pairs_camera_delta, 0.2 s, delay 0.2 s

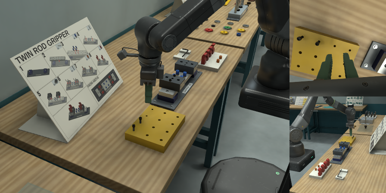R 13 1 964, -2 84 53, 9 -53 84, 22. Base. Camera 616, 1 -85 -53

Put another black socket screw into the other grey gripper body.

position x=-26 y=+51 z=-22 rotation rx=+0.2 ry=-31.1 rz=-19.6 | base forward=+0 left=+0 turn_left=+0.0
